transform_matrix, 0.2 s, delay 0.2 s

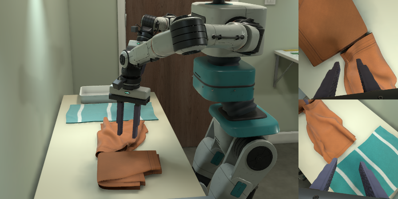R 377 -183 933, 34 32 -88, 62 -78 -4, 56. L 425 176 839, 7 -4 -100, 90 -42 8, 43. Base. Camera 512 1385 1344, -13 -94 -30, -99 13 0
right matrix: 0.705 0.621 0.343 0.377 0.534 -0.783 0.320 -0.183 0.467 -0.043 -0.883 0.933; gripper: 0.056
left matrix: 0.427 0.902 0.068 0.425 0.904 -0.424 -0.044 0.176 -0.011 0.081 -0.997 0.839; gripper: 0.043
base: 0.000 0.000 0.000

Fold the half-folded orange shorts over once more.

right matrix: 0.562 0.755 0.339 0.380 0.635 -0.656 0.409 -0.185 0.531 -0.015 -0.847 0.939; gripper: 0.059
left matrix: 0.166 0.982 0.094 0.424 0.986 -0.164 -0.025 0.176 -0.009 0.097 -0.995 0.835
